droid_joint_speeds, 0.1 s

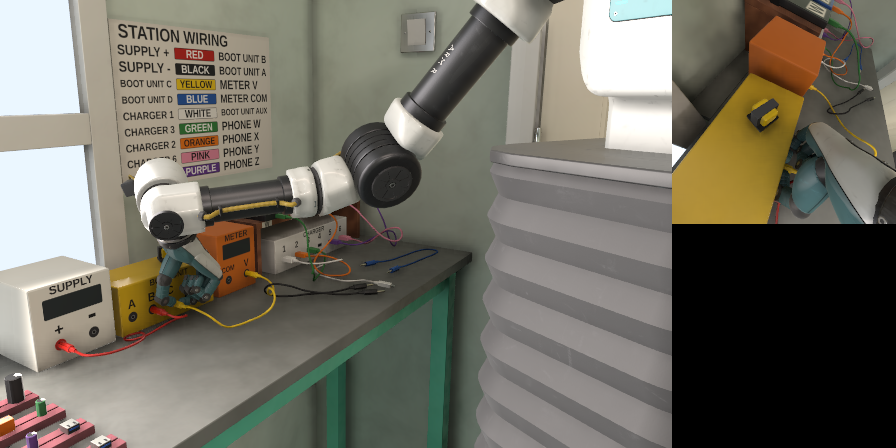R joints 18 30 64 8 -97 151, 385 -555 20, 33 -10 -94, -89 -36 -28, 4, tips 15 32 106, 19 58 109, 7 45 63, -10 43 56, -22 42 51. Torso joints 433. Base. Camera 578 319 361, -48 -85 -23, -87 49 0

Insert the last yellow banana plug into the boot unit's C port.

[-0.27, 0.00, 0.53, -0.12, -0.13, -0.10, 0.93, 0.016, 0.015, -0.003, 0.000, 0.000, 0.000, 0.000, 0.003, 0.018, 0.000, 0.000, 0.010, 0.000, -0.006, 0.021, 0.000, 0.000, 0.000, 0.00]
